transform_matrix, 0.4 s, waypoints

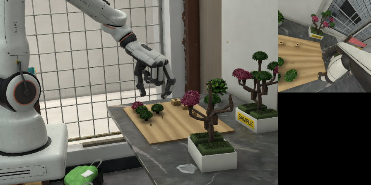R 505 188 156, -1 -2 -100, 88 -48 0, 60, tips 21 26 177, 33 107 178, 9 107 178, -14 57 94, -30 55 85. Base. Camera 289 -1169 544, 11 96 -27, 99 -13 -6
matrix: 0.478 0.878 -0.013 0.505 0.878 -0.478 -0.021 0.188 -0.025 -0.002 -1.000 0.156; gripper: 0.060; thumb: 0.021 0.026 0.177; index: 0.033 0.107 0.178; middle: 0.009 0.107 0.178; ring: -0.014 0.057 0.094; little: -0.030 0.055 0.085
base: 0.000 0.000 0.000

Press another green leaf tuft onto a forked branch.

matrix: 0.388 0.922 0.000 0.486 0.922 -0.388 -0.001 0.301 -0.001 0.000 -1.000 0.075; middle: 0.009 0.108 0.178; little: -0.030 0.055 0.084
